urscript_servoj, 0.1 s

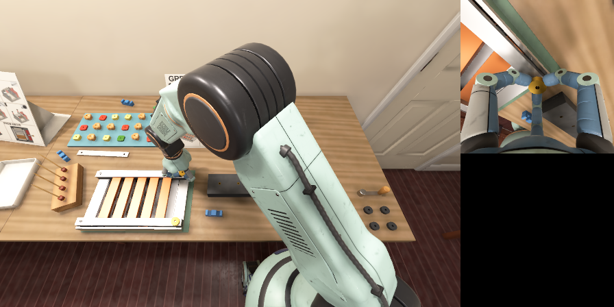R joints -46 42 97 -4 38 121, 362 389 44, 0 0 -100, 33 -95 0, 21, tips 0 -19 131, 16 9 131, -17 9 132. Torso joints 321. Base. Head 0 57. Camera 38 210 696, 54 0 -84, 0 -100 0
servoj([-0.8106, 0.7392, 1.6893, -0.0728, 0.6676, 2.1046])
rq_move(217)
set_thumb([0.000, -0.019, 0.131])
set_index([0.016, 0.009, 0.131])
set_middle([-0.017, 0.009, 0.132])
set_torso([0.321])
set_base([0.000, 0.000, 0.0000])
set_head([0.0013, 1.0016])

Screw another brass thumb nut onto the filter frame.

servoj([-0.8109, 0.7361, 1.6920, -0.0730, 0.6658, 2.5743])
rq_move(243)
set_thumb([0.000, -0.013, 0.128])
set_index([0.007, 0.004, 0.125])
set_middle([-0.008, 0.005, 0.127])
set_base([0.000, 0.000, -0.0001])
